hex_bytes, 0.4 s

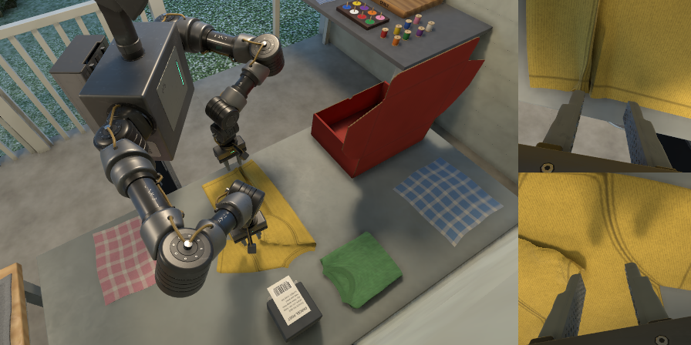R -70 935 393, 5 100 2, -90 5 -43, 40. L -143 935 699, 2 100 3, -86 3 -51, 40. Base. Camera 1777, -4 82 58, 100 5 0

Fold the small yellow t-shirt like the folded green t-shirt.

8028027FA800800800A267FC808800800800800A3B7AD80179D
